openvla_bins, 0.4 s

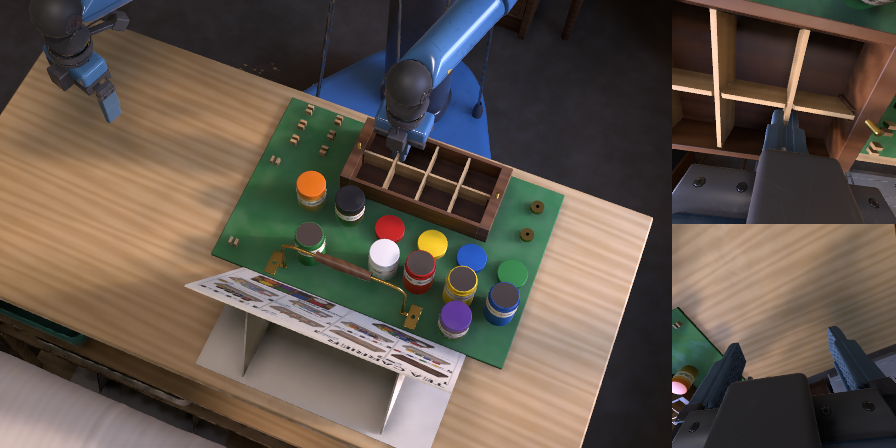R -409 -214 1633, 0 43 90, -76 -59 28, 94. L 119 -134 1801, 0 43 90, -92 -35 17, 3. Base. Camera 1614, 0 -43 -90

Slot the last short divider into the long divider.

128 128 128 128 128 128 255 128 127 128 127 128 128 38 128 128 128
